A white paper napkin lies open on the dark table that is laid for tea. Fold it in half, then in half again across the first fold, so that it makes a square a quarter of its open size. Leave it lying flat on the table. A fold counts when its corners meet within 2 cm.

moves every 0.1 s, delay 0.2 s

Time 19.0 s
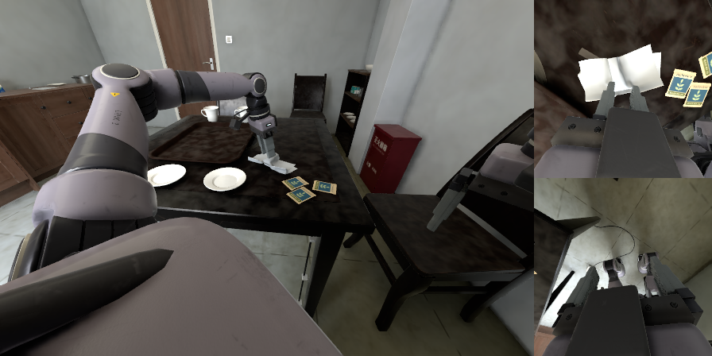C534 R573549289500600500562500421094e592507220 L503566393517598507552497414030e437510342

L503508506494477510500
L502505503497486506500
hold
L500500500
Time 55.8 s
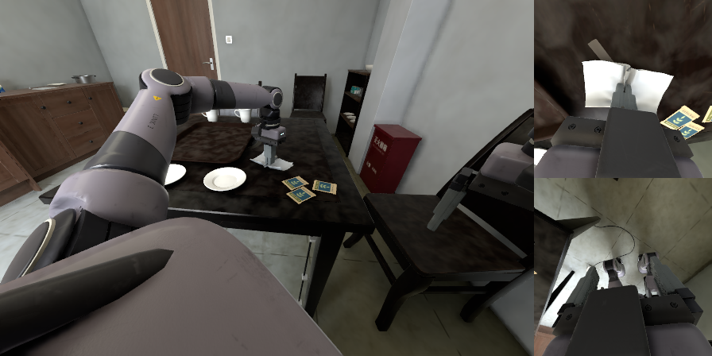C534 R573549289500600500562500421094e592507220 L504576397500600501579500438002e452512346

L500482500
L500470500
L500465500
L500464500
L500465500
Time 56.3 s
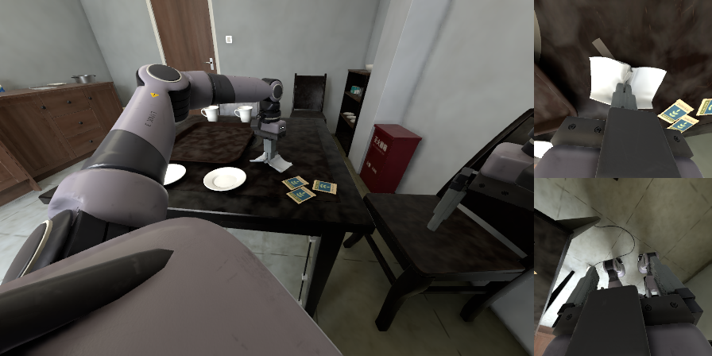C534 R573549288500600500562500421094e592507220 L504569397500600500579500438002e452510345

L500470500
L500476500
L500487500
hold
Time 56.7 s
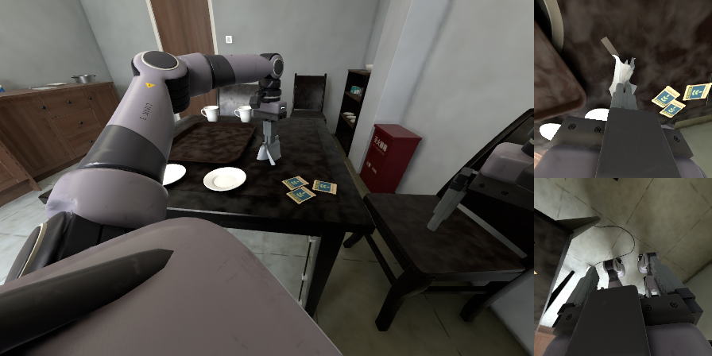C534 R573549289500600500562500421094e592507220 L504555397500600500579500438002e454505343

hold
hold
hold
hold
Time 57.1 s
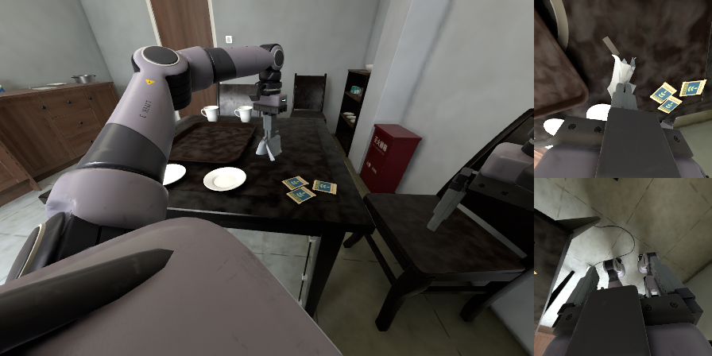C534 R573549288500600500562500421094e592507220 L504551397500600500579500438002e455504343

hold
hold
hold
hold
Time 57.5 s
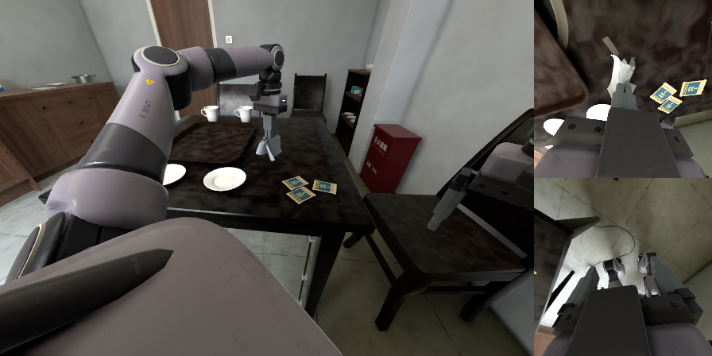C534 R573549288500600500562500421094e592507220 L504551397500600500579500438002e455504343

hold
hold
R492498508506493498494 L503495492500512500500
R484495515512486496487 L506490484500524500500
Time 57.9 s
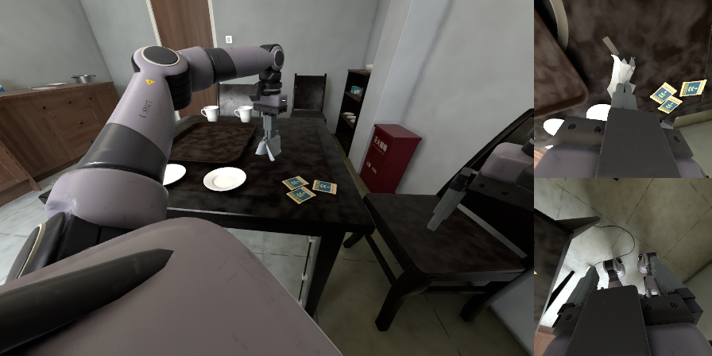C534 R573549288500600500562500421094e592507220 L504551397500600500579500438002e455504343

R480493518515483495500 L507486479500529500500
R481494519515483495481 L507487479500529500500
R481494519515483494500 L508487479500529500500
R480494519515483494491 L507487480500528500500
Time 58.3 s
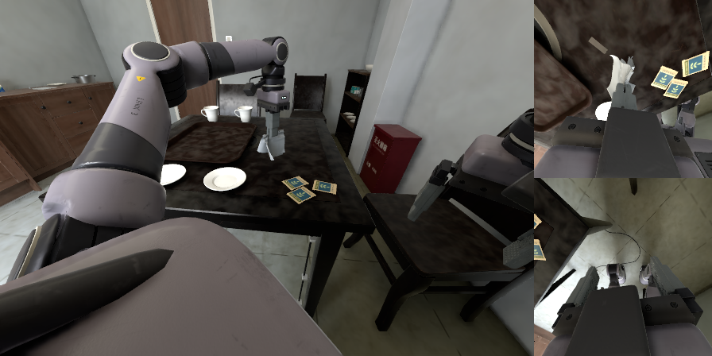C534 R567547294504599517576508435092e592507219 L506547390500600500555500417002e453502342

R480494519515483495500 L508487479500528500500
R480495519514483495494 L508488479500528500500
R481495518514483495500 L508489478500529500500
R480494518515483495493 L508491478500528500500
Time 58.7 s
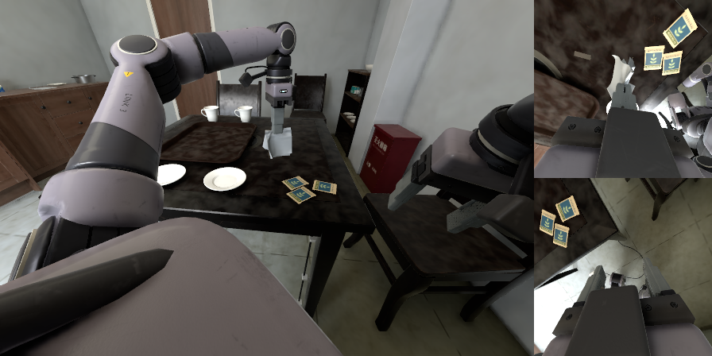C534 R558545302505592538590513458062e592506219 L509542381500600501517501401002e451500340

R481494519515483495500 L508492477500528500500
R481494519515483495494 L508493476500528501500
R480494519515483495500 L509494475499529500500
R481494518515483495494 L510495475499529500500
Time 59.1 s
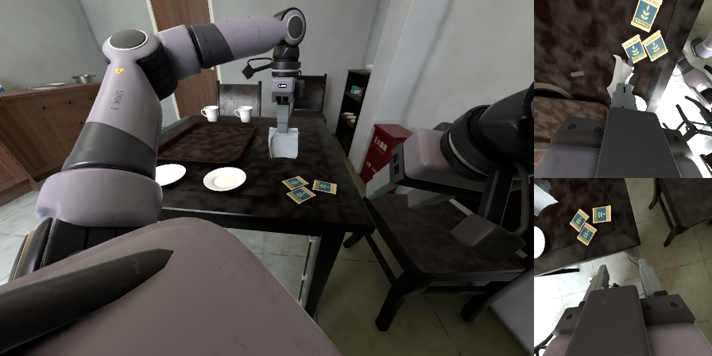C534 R550543310500582557598512484049e592508220 L513538372500600501476501403002e450499339

R481494518514483495500 L509495476500528500500
R481495518514483495493 L509495475500528500500
R480494518515483495500 L509495475500528500500
R480495518515483495494 L509496475500528500500
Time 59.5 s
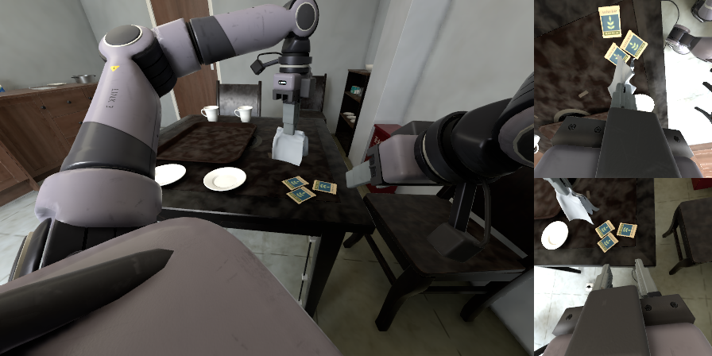C534 R542540318489569572599505510036e592512222 L517536362500600501439500421002e450498339

R480494519515483495500 L509495475500529500500
R482495518514485496500 L509495477500527500500
R489496511509490497500 L505497485500517500500
L502499494
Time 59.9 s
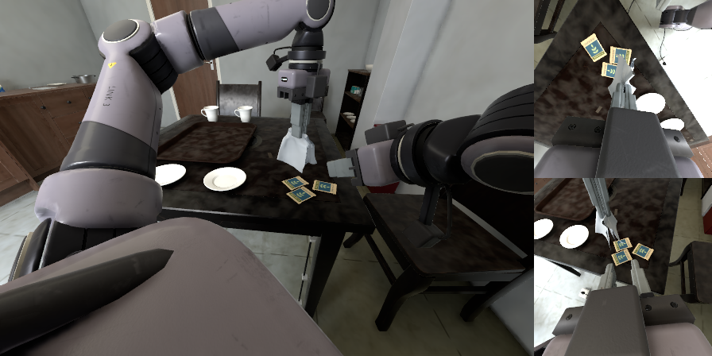C534 R534538325475554581594493534030e592517225 L520534351500600501412500452002e451496338

hold
hold
hold
hold
hold
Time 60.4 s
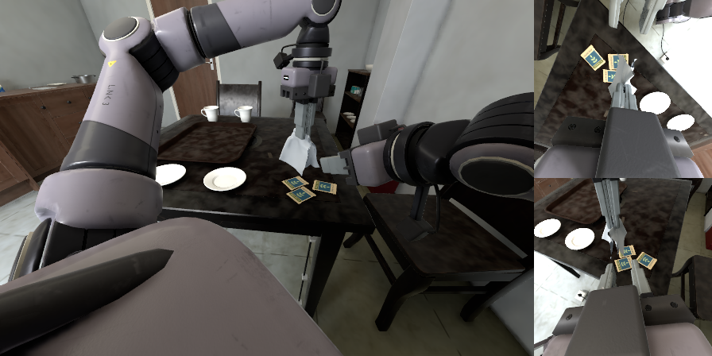C534 R532537327471550582591489539030e592519226 L521533349500600501408500461002e452496338

hold
hold
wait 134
R500512506505500503500
R499523512511499506500
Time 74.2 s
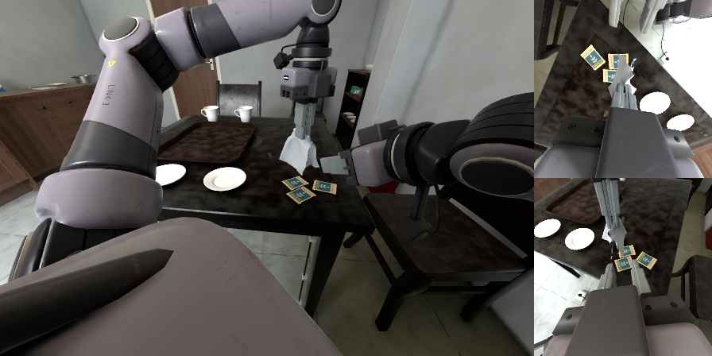C534 R532537327471550582591489539030e592519226 L521533349500600501408500461002e452496338

R499530514513498508500
R498528514513498508500
R497527514512499507500
R497524515512499507500
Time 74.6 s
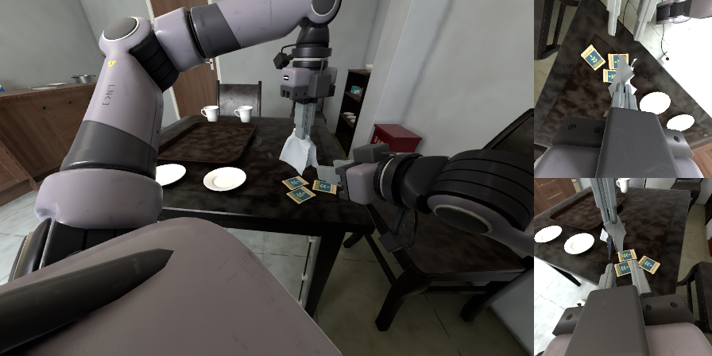C534 R532544331467538587592491539030e594530226 L521533349500600501408500461002e452496338

R496515514
R495508514503500502500
R494502514
R494502515
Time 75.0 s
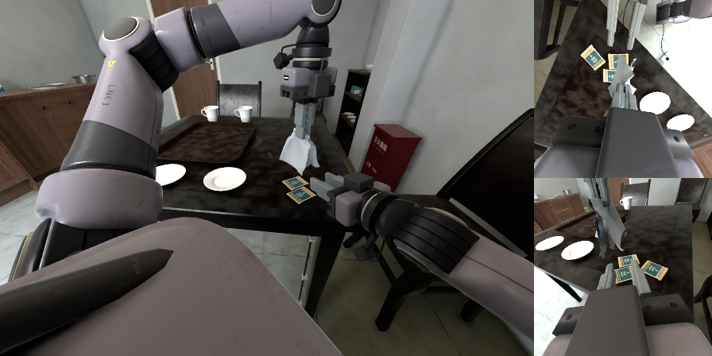C534 R531554337463521590592494539030e591549228 L521533349500600501408500461002e451496338

R494500515
R494500513
R497500508
hold
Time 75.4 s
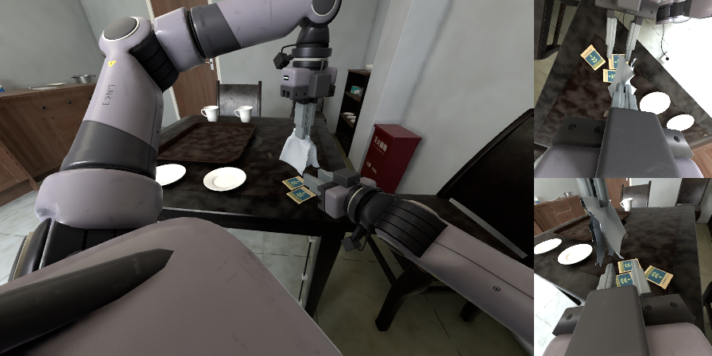C534 R528555343463520591592494539030e587548233 L521533349500600501408500461002e452496338

hold
hold
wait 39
R498498499500500499500
R497497498
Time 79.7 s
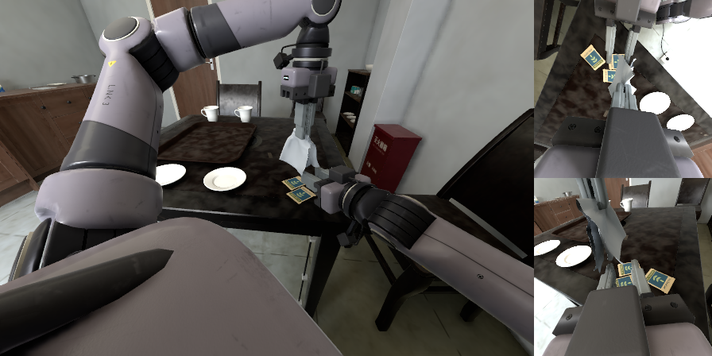C534 R527555345463520591592494539030e585547234 L521533349500600501408500461002e452496338

R496496498500500499500
R496497498
R497495499
R499493500
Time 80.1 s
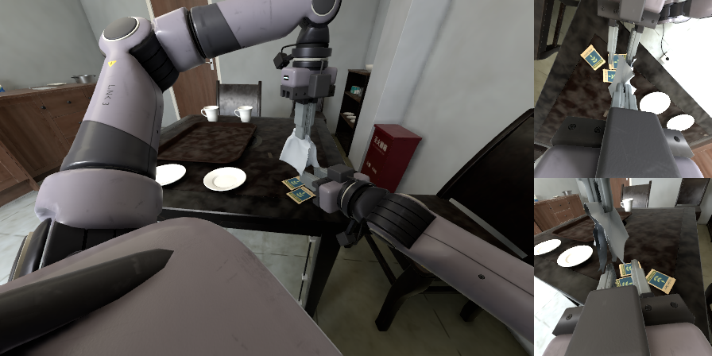C534 R526554345463521591592493539030e585547234 L521533349500600501408500461002e452496338

R500489500500500499500
R500486500501500498500
R501484500501500497500
R501484501502500496497
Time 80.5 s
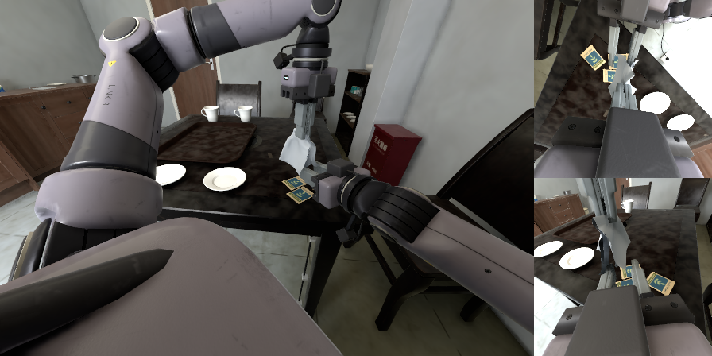C534 R525550345463521591592492539030e585545234 L521533349500600501408500461002e452496338

R502485501502500496500
R501486501502500496490
R500490500501500496500
R498495499501500497496
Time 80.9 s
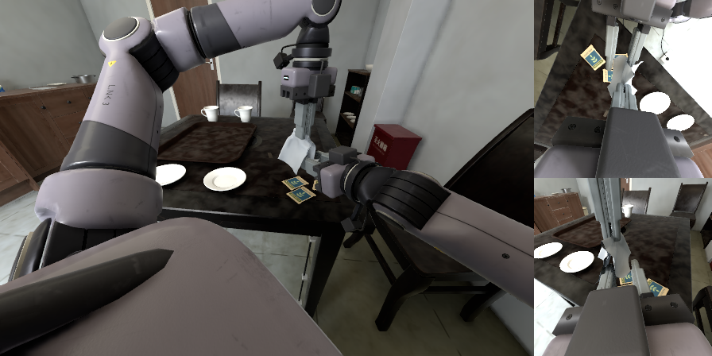C534 R526544345464521591591486539029e585539235 L521533349500600501408500461002e452496338

R498497499
hold
hold
hold
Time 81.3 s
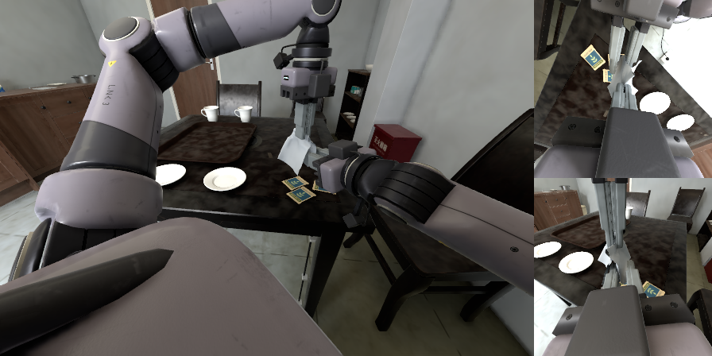C534 R525541345465521591591482538016e585536235 L521533349500600501408500461002e452496338

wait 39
R499500500500500500492
R497501499501500499500
R496501499501500498492
R497500499501500498500
R498499499501500498497
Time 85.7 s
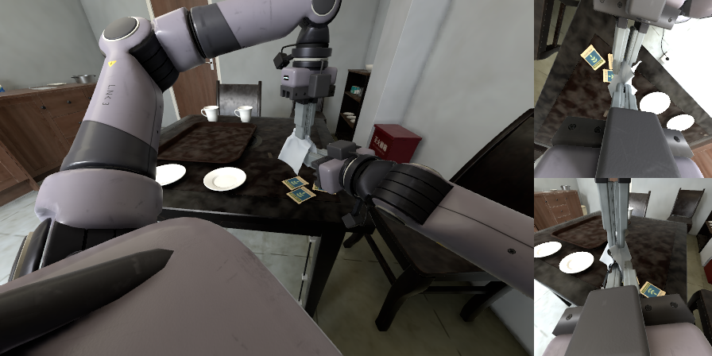C534 R525542344465520592590481538007e585537235 L521533349500600501408500461002e452496338

hold
R500500500
hold
R500502500500500500504
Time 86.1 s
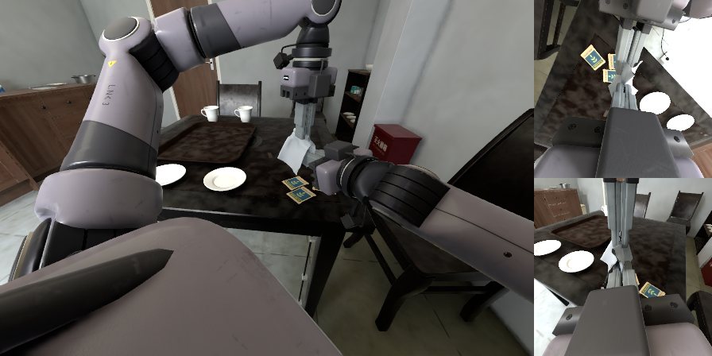C534 R524541344466520592590479538007e585537235 L521533349500600501408500461002e452496338

R501504500
R501506501
R502506501
R501506500
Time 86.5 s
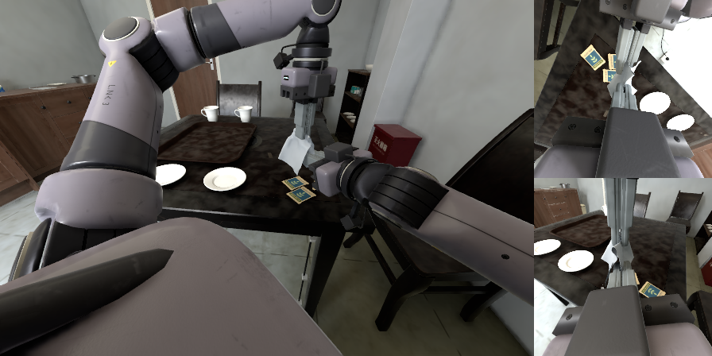C534 R524542344466520592590479538005e585538235 L521533349500600501408500461002e452496338

R502506499
R502506499
R502507499
R500498500 L500500500
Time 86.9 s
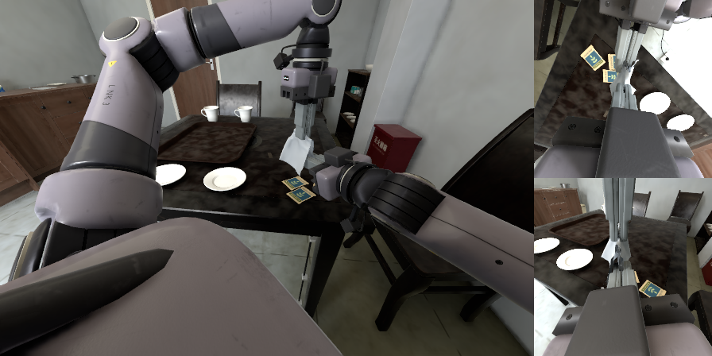C534 R525545344466520592590479538006e585540235 L522533348500600500408500461002e452496338

hold
hold
hold
R500500500
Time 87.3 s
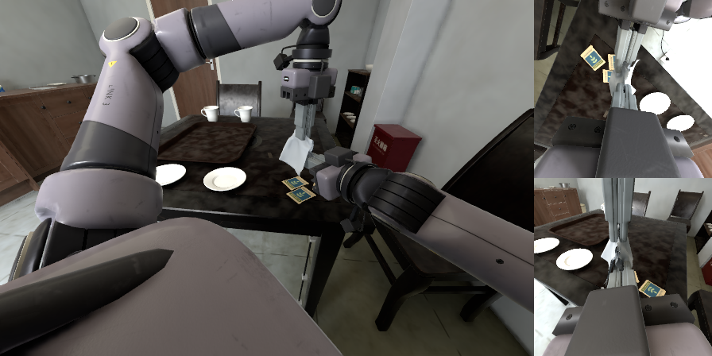C534 R525544344466520592590479538006e585539235 L522534348500600501408500461002e452496338

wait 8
R500500500500500500510
R500500500500500500504
R500499500
hold
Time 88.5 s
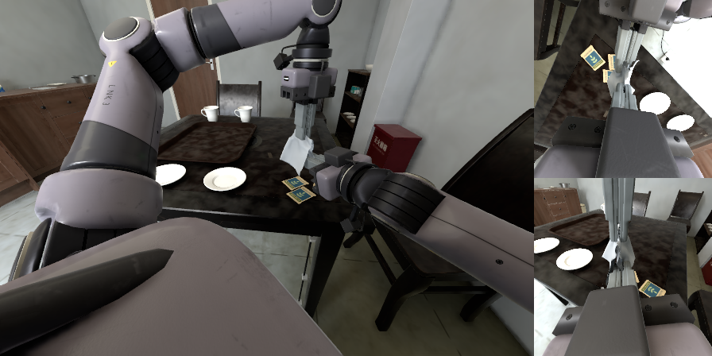C534 R525544344466520592590479538005e585539235 L522534348500600501408500461002e452496338

hold
hold
R501501500
R501504500
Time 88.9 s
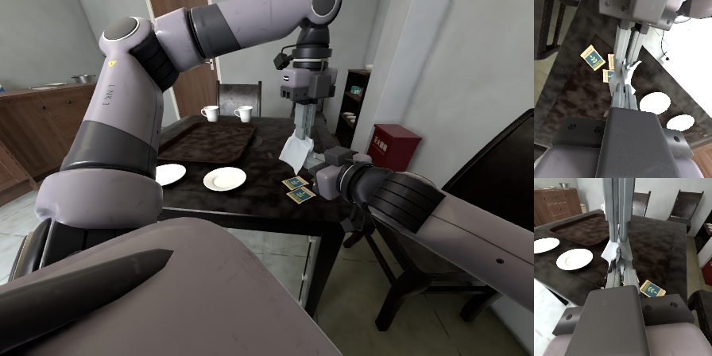C534 R524544344466520592590479538009e585539235 L522533348500600501408500461002e452496338

R501506499
R501506499
R502506499
R502506499
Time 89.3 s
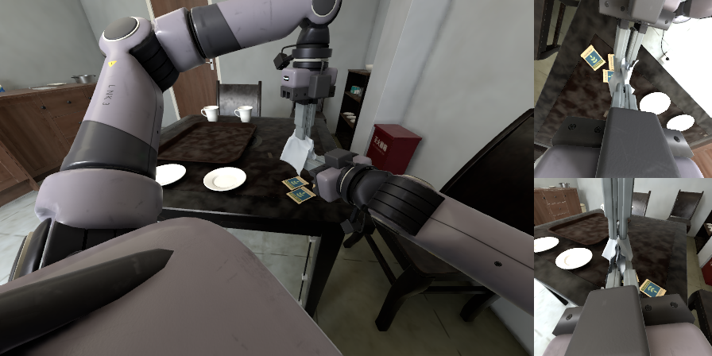C534 R525545344466520592590479538009e585540235 L522533348500600501408500461002e452496338

R502505499
R501505499
R501506499
R502506499
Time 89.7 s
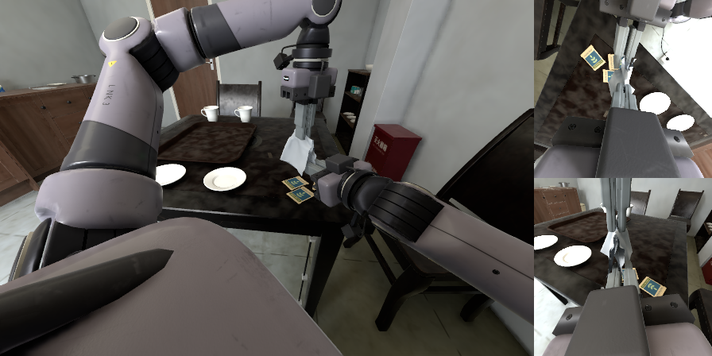C534 R526548344466520592590479538009e586542234 L522533348500600501408500461002e452496338

R502505499
R501503499
hold
hold
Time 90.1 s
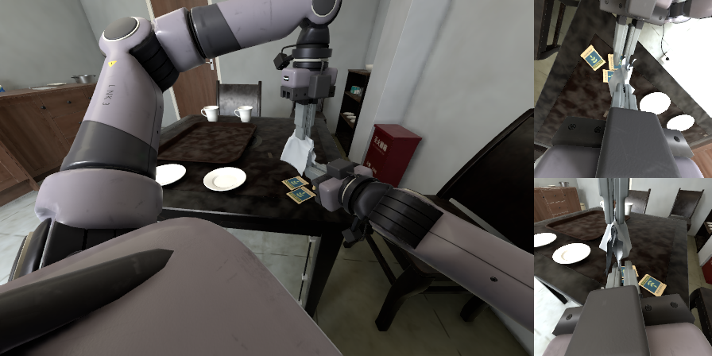C534 R526550343466520592590479538009e586544234 L522533348500600501408500461002e452496338

hold
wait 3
R500500501499499501503
R499500500499499501491
R499500500500500500500
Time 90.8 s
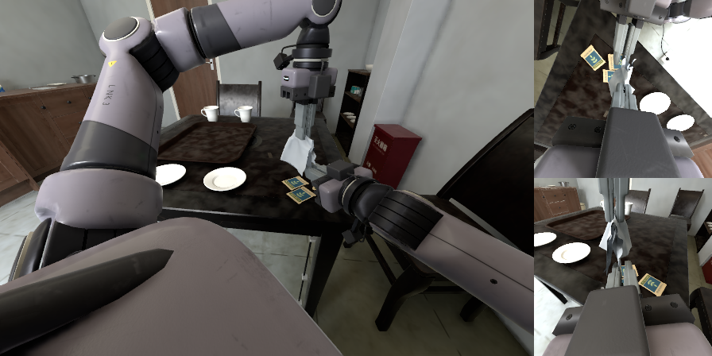C534 R526550343466520592590479538009e586544234 L522533348500600501408500461002e452496338

hold
hold
hold
hold
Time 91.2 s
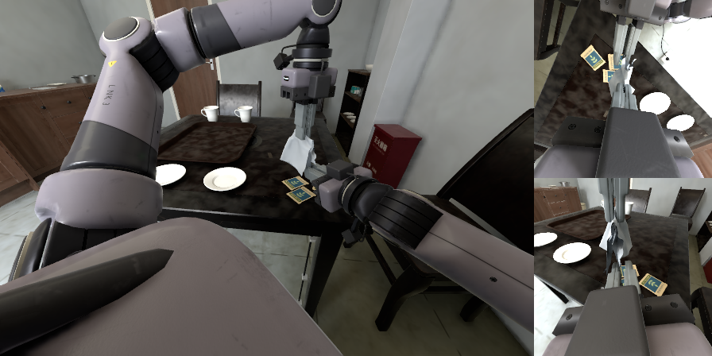C534 R526550343465521592590480539002e586544234 L522533348500600501408500461002e452496338

hold
hold
hold
hold
R501500500500500500514
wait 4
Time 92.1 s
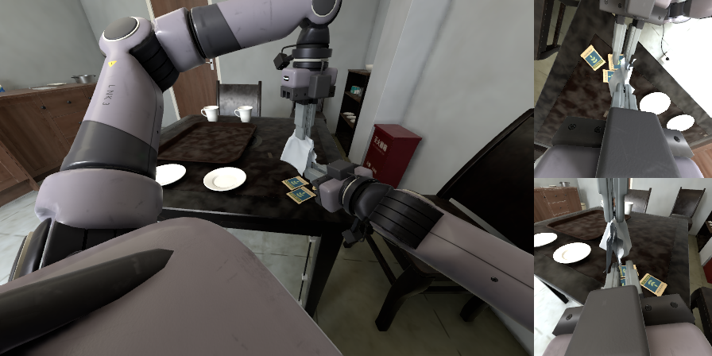C534 R526550343465521592590480539016e586544234 L522533348500600501408500461002e452496338

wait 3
R500501500500500500503
R501502498499500501500
R503504494499500502500
R506505489499500503500
R509505484498500504510
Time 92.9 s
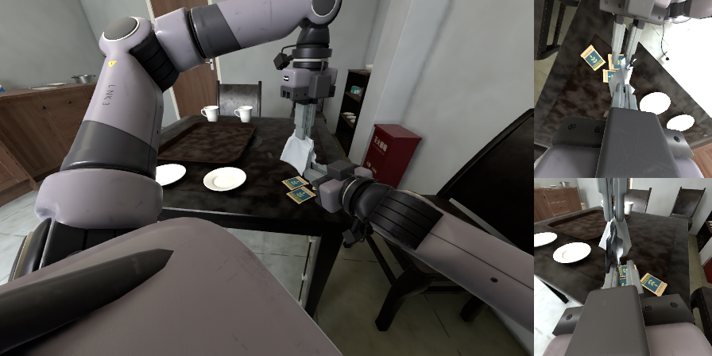C534 R526551343465521591590480539016e587544233 L522533348500600501408500461002e452496338

R510498481495500504500
R509491481492501503516
R506484484490501501500
R504481488489501499516
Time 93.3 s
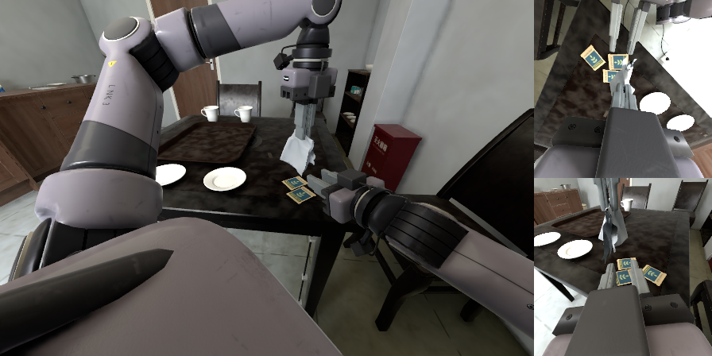C534 R530552337464522591591486539028e591545229 L522533348500600501408500461002e452496338

R503477492489501498500
R502479494490501499500
R500485497494501499500
R499495499497500500500
